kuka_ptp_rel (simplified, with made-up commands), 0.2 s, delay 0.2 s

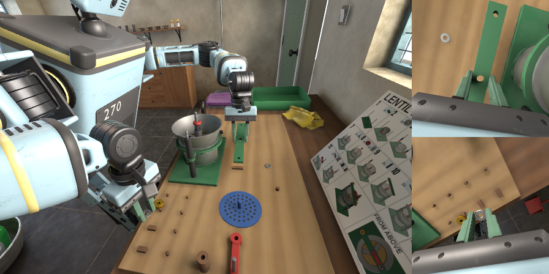R joints 127 76 -118 141 -101 77 -95, 321 -307 887, 1 0 -100, -34 -94 -1, 22. L joints 114 23 -101 88 -84 65 153, 534 44 884, 0 -25 -97, -100 -1 0, 32. Torso joints 423. Base. Camera 555 -554 1265, -21 83 -52, 98 20 -9

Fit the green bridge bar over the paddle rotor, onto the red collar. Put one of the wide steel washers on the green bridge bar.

R: PTP_REL {A1 3.21, A2 -3.81, A3 4.72, A4 -1.66, A5 7.38, A6 3.13, A7 1.62}
R: GRIP(0.0)
L: PTP_REL {A1 2.75, A2 1.25, A3 1.61, A4 1.07, A5 2.82, A6 3.06, A7 -2.47}
L: GRIP(0.0)
